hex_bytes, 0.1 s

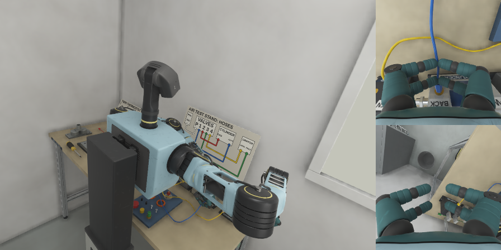R 379 635 613, 0 100 0, -98 0 22, 22, tips 19 -19 109, 19 19 109, -19 19 109, -19 -19 109. L 209 809 867, 4 100 4, -71 0 70, 0, tips 19 7 110, 19 -8 109, -19 -6 109, -19 7 109. Base. Camera 856, 6 39 92, 99 -15 0

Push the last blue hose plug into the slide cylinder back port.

800800800800800800CCF8008008008008008008008008008008008007F37F5800800800800FFF800800800800800800800800800800800800800800800
